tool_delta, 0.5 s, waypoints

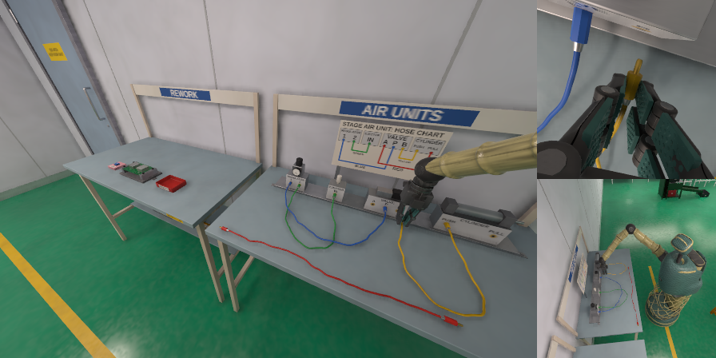R 550 533 529, 0 100 0, 89 0 -45, 14. Base. Camera 600, 0 54 84, 100 0 0

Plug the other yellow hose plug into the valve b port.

R528493500500500500486 B500500500
